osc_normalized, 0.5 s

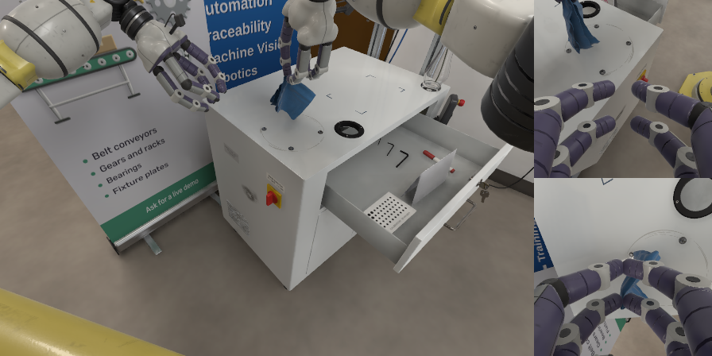R 954 164 1031, 32 16 -93, -74 -58 -35, 0, tips 29 -9 233, 29 10 233, -29 11 236, -29 -13 237. L 828 399 981, 0 -71 -71, -100 -1 0, 22, tips 30 24 234, 29 -24 235, -29 -24 235, -29 24 235. Camera 149 23 1402, 67 20 -71, 29 -96 0

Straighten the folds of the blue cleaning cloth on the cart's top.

[-0.019, -0.005, -0.032, 0.009, 0.017, -0.014, 1.00, 0.000, 0.000, 0.000, 0.000, 0.000, 0.000, 0.000, 0.000, 0.000, 0.000, 0.000, 0.000, 0.000, 0.000, 0.000, 0.000, 0.000, 0.000, 0.78, 0.000, 0.000, 0.000, 0.000, 0.000, 0.000, 0.000, 0.000, 0.000, 0.000, 0.000, 0.000]
